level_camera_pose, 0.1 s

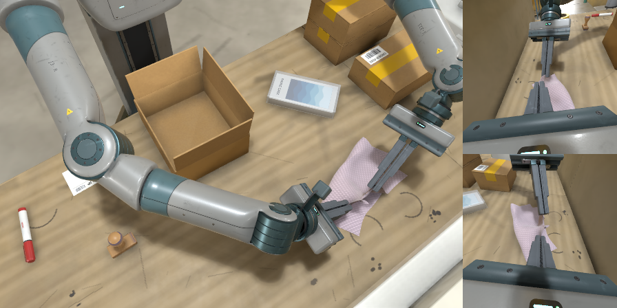R 243 748 276, 68 63 37, 48 0 -88, 2. L 307 709 315, -52 61 -60, -73 4 68, 2. Camera 809, -1 88 48, 100 1 0
R561687319568563537548500412002 L577677329448561440427504568002

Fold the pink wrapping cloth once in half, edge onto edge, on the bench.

R559688318567564537548500412000 L579677330450562439424503565002
